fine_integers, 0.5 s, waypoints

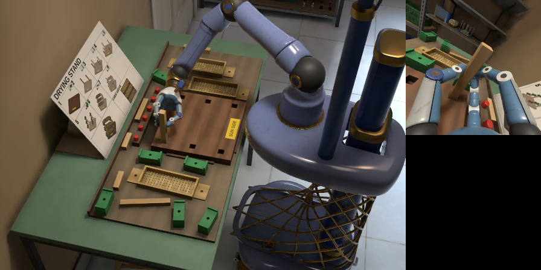R 486 199 129, -15 99 -3, 99 15 1, 13, tips 0 -23 147, 8 7 143, -8 7 143. Base. Camera -87 1312 1420, 24 -63 -74, -93 -36 0
48589,19866,12916,-11152,-13050,-10893,1349,0,-2322,14666,794,702,14319,-781,689,14326,0,0,0

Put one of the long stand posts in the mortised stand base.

48591,19904,12065,-11158,-13054,-10891,1185,0,-2327,14669,841,710,14333,-795,699,14367,3,-7,0
